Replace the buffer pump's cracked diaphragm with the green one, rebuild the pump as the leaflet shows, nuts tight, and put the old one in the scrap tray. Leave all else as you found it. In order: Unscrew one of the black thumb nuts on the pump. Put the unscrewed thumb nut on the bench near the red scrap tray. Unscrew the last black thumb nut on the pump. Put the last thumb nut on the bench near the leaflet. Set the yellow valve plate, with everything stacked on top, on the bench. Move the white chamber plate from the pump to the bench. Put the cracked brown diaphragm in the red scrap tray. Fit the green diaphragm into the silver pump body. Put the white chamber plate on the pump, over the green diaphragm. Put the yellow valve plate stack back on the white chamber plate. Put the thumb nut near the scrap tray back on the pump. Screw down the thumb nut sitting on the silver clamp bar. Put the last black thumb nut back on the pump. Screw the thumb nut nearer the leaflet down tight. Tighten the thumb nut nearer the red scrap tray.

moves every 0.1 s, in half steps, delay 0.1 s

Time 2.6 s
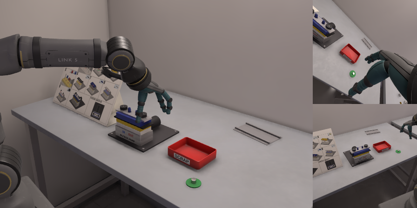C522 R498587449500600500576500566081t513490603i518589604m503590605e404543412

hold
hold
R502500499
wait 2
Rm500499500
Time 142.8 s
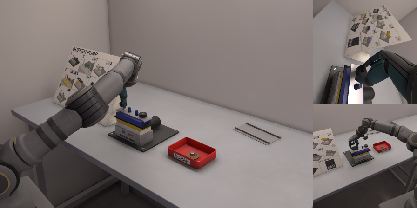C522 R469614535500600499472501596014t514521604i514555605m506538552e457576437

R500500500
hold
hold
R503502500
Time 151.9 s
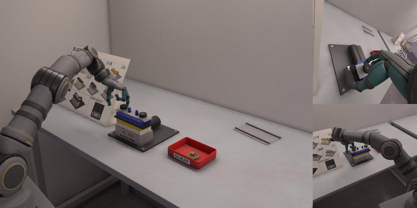C522 R464617537500600500598500482041t513503604i514577605m505537562e427567460

R466498473i498498500
R459498489i498496500
R457500513i499496500
R463500534i500495500
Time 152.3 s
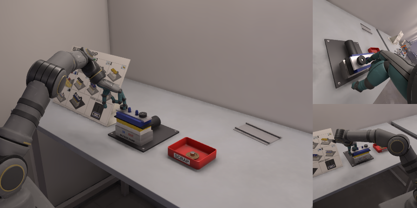C522 R458616533500600500598500482043t513503604i511579605m505537562e425564457

R492500552i501496500
R523500553
R546502527i502500500
R552500495i501502500
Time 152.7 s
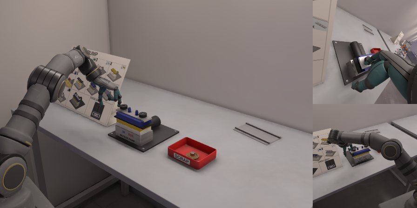C522 R457616541500600499598500482040t513503604i512573605m505537562e424574466

R542498470
R525498458
R510498464i498504500
hold
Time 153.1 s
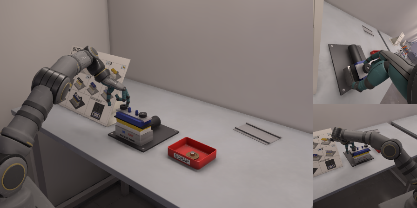C522 R464617537500600500598500482041t513503604i514577605m505537562e427568461

Ri498499500
hold
Ri499497500
R499498496i499497501
R492498486i500496501
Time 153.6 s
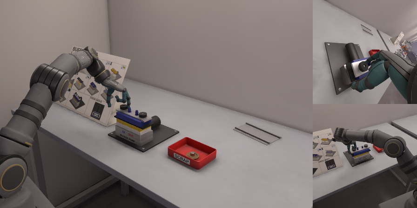C522 R464617536500600499598500482042t513503604i512578605m505537562e427568460

R482498476
R468498479i501495500
R460498491
R455498514
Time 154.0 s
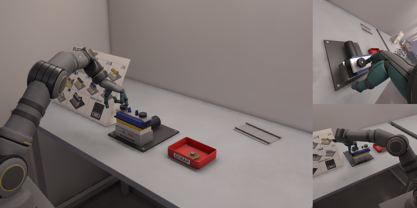C522 R460616533500600500598500482042t513503604i512578605m505537562e426564457

R461498535i501494501
R490500553
R523502553i501500500
R548502526i500503500
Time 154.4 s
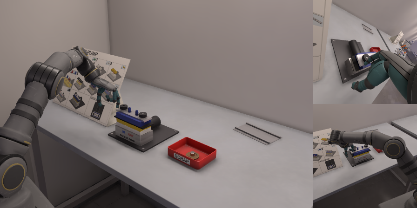C522 R454616538500600499598500482039t513503604i513572606m505537562e423568462

R552500495
R541496468
R523498457e524458459
R500498452i498504499
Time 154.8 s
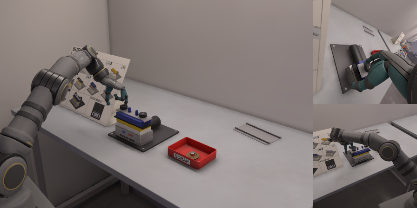C522 R463617539500600499598500483040t513503604i515574606m505537562e426570462

R481498456
R466498473i498498499
R460498491i498496500
R458500515i499496500
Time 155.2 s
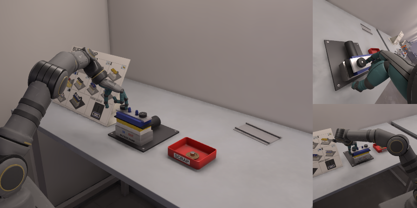C522 R460616533500600500598499482043t513503604i512580604m505537562e426564457

R461500535i500494501
R489500551
R522500554i503497501
R548502526i502500500
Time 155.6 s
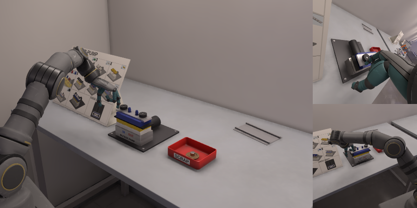C522 R455616539500600499598500482040t513503604i511574605m505537562e424571464

R552500495i501501500
R541498468i500502500
R523498457
R503498458i498505499
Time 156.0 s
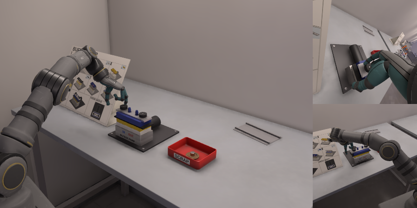C522 R463617539500600500598500483040t513503604i515574606m505537562e427570462

R485498464i498501500
R474498477i497498500
R469498486i498495500
R460498491i498493501
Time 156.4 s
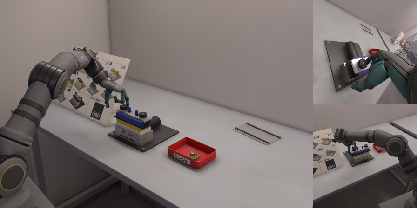C522 R461617534500600500598500482044t513503604i513582604m505537562e426565458

R452498500i500492501
R460498536i501491501
R483500569i501495500
R535502561i501500500
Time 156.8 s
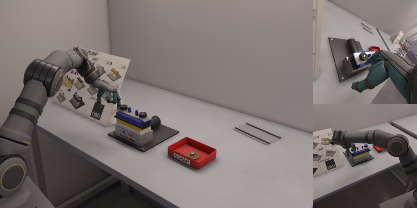C522 R454616537500600500598500482040t513503604i512573605m505537562e423569463

R574502524i501503500
R565498483
R526498462e526462462
R495498461
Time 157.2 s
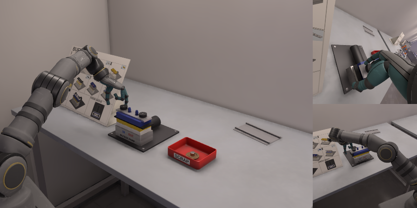C522 R463617541500600499598500482040t513503604i513575605m505537562e426572464

R492498466
R489498473i498496500
R484498477i498493501
R478498484i498491501
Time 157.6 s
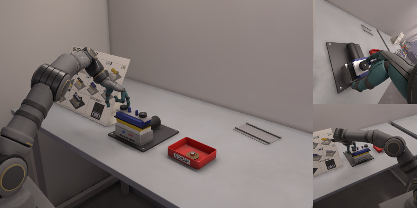C522 R462617535500600500598500482044t513503604i514582604m505537562e427566459

R473498488i498489501
R464498493i499488501
R456498501i501488501
R463498537i502491501
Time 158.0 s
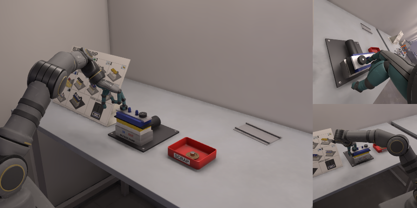C522 R457617533500600500598500482041t513503604i511575605m505537562e425564457

R484500568i501500500
R536500560i501504500
R574502524i500506500
R565498483
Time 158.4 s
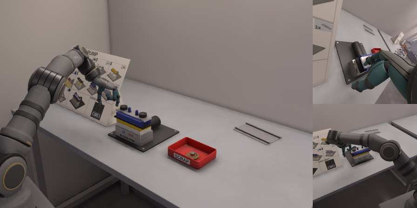C522 R457617542500600499598500482039t513503604i513573605m505537562e424575467

R525498463i500502500
R495496461
R490498467
R489498473i498496500
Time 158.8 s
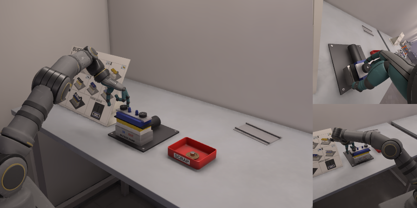C522 R463617537500600499598500482043t513503604i515580605m505537562e427568461

R483498478i498493500
R479498483i498491501
R473498488i498489501
R463498491i498488501
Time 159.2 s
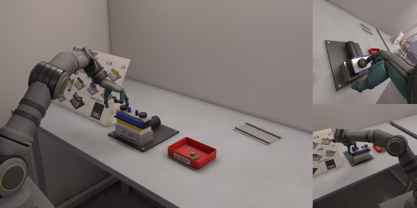C522 R461617534500600500598499482044t513503604i513583604m505537562e426565458

R453498501i499486501
R463498537i501489501
R487500568i501500500
R536502560i501505500
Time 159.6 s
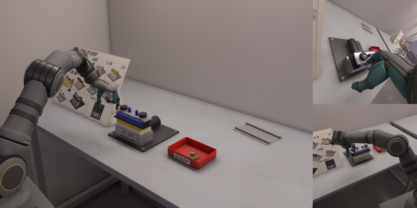C522 R454616537500600500598500482038t513503604i512569605m505537562e423569463

R574502524i501506500
R563498484i501504500
R525496463e525462463
R495498461
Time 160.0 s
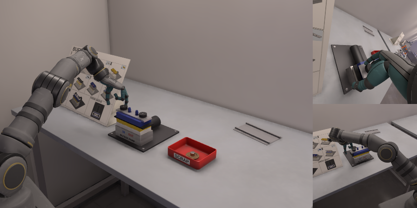C522 R463617540500600499598500482040t513503604i513575605m505537562e426572464

R492498466
R490498470i496498500
R486498473i494495500
R480498477i493492500
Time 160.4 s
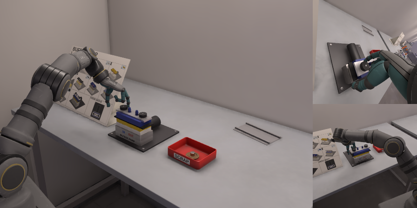C522 R462617536500600500599500483044t513503604i518583605m505537562e427566459

R474498482i494488501
R471498485i497487501
R472498484i500489501
R481498485i501491501
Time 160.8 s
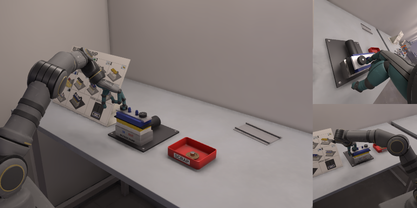C522 R458617533500600500598500482040t513503604i510574605m505537562e426563456

Ri502501500
Ri502505500
hold
hold
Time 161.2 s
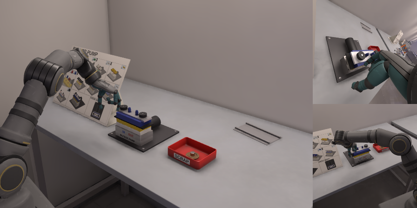C522 R456617531500600500598500482040t513503604i512573605m505537562e426562455

R503484500500484500500
R507470502500466500500
R511466501500446500500
R516476501501434502500
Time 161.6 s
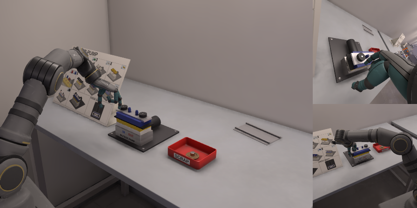C522 R457613532500600499600500495040t513503604i513575605m505537562e426559451

R517484502501428502500
R518488504501426502500
R516490505500426500500e516480449
R517492502500426500500
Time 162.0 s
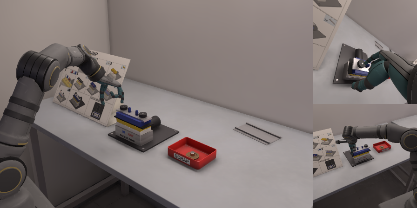C522 R459611532500600499592500539040t513503604i513575605m505537562e427553441

R517494502501426502500
R517494502501426502500
R518494504501426502500
R518496504501426502500
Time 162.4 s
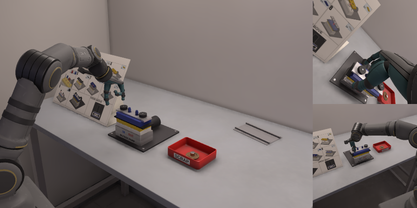C522 R462610533500600499564501577040t513503604i513575605m505537562e433553434

R518498504501426502500e571534478
R518498504501426502500e581548483
R521498504501426502500
R521500504501426502500
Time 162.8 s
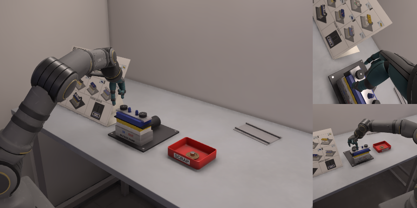C522 R465609534500600499523501597040t513503604i513575605m505537562e446560432

R521506504500424500500
R520512503502428499500
R514512502500450500500
hold
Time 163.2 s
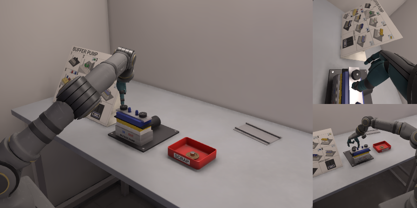C522 R468610535500600500482500598040t513503604i513575605m505537562e454570435

hold
hold
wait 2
Rt500498501i501503501m500500504
Rt500494500i502507500m499504519
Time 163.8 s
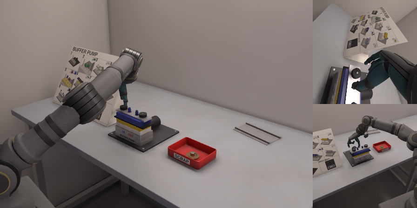C522 R469611535500600499472500596041t513503604i513575605m505537562e455573437

Rt500490500i504511500m498518536
Rt500489499i504511499m498546538
Rt500492499m497545525
Rt500496499m501533508
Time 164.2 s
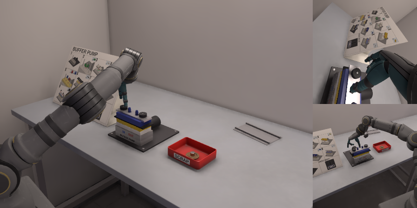C522 R469611535500600499472501596071t513492604i517588605m503563603e455573437

Rm501518500
hold
Rt500503501i500497501m500496500
R500504500t500508501i500492501m500488500
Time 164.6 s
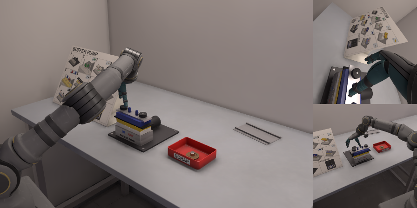C522 R469611535500600499472501596081t513490603i517587605m504589605e455573437

R500508500t500511501i500489500
R499512498t500512501m500489500
R500512497t500511500m500488500
R500512497503500500500t500510500i501494499m500490500
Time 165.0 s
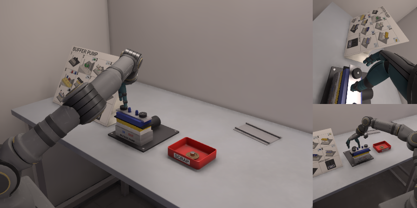C522 R469612535500600499472501596063t513500605i517576606m504576605e456574436

R502514499t500509500i501490500m500495500
R500514500t500503500i500494500m500497500
R500512500t500503500i500495500
R500512500t500499500i500499500m500499500
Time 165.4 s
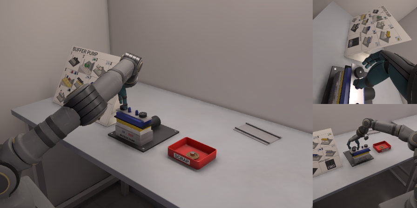C522 R468615535500600501472499596045t513510605i518568605m504567605e457574435

R502512499t500507499i500494500m500497499
Rt500501500i500499500m500499500
Rt500507499i500495499m500497499
R499500498t500499500i500501500m500501500
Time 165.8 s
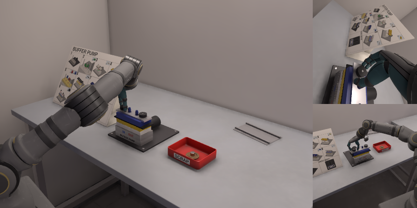C522 R469617535500600501472499596038t513514605i518564605m504564605e457574435

Rt500505500i500495500m500495500
Rt500504500
hold
Rt500504500i500495500m500495500
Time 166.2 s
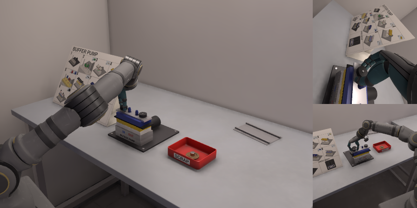C522 R468617535500600501472499596030t513518604i518560605m504560605e457574435

Rt500504500i500501500m500495500
Rt500504500i500501500m499500500
Rt500504500i500501500m500501500
Rt499500500m500499500
Rt500508498i500494499m500495499
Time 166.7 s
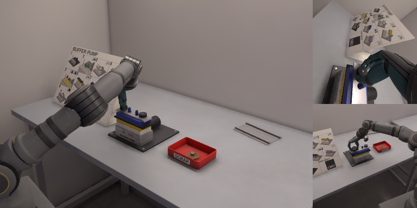C522 R468617535500600501472499596025t513522605i518560605m503559606e457574435

Rt501513496i500490498m500492498
R502500499500508500500t501514496i500489498
R502500499500522500500t502517495i499489497m501492497
R502498499500536500500t502519493i499487496m501492497
R502498499500542500500
